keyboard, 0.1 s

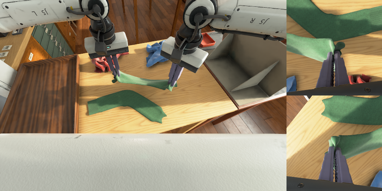R 121 370 280, 0 100 0, -77 0 63, 4. L -118 370 328, -1 100 3, -96 0 -28, 4. Base. Head 0 60. Camera 507, 0 87 50, 100 0 0

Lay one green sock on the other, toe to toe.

R> a9 s6 q1 x3 L> a10 r1 s6 k1 x2
